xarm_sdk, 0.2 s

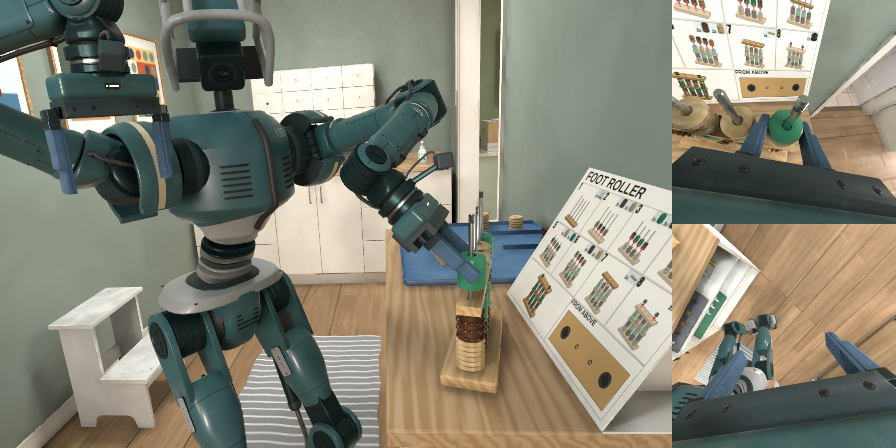R 259 -326 345, 0 0 -100, 0 -100 0, 110. L 567 11 177, 69 25 -68, 35 -94 0, 41. Base. Camera 841 -560 408, -66 71 -25, 74 67 -7
right.set_servo_cartesian([259.3, -326.0, 345.4, -180.0, 0.0, 0.0])
right.set_gripper_position(850)
left.set_servo_cartesian([567.3, 11.5, 177.4, -179.9, -47.0, 20.2])
left.set_gripper_position(315)
base.move(0.0, 0.0, 0.0)

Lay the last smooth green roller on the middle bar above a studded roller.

right.set_servo_cartesian([259.2, -325.9, 345.5, -180.0, 0.0, 0.0])
left.set_servo_cartesian([566.2, 11.6, 165.5, -179.8, -47.0, 20.2])
left.set_gripper_position(239)
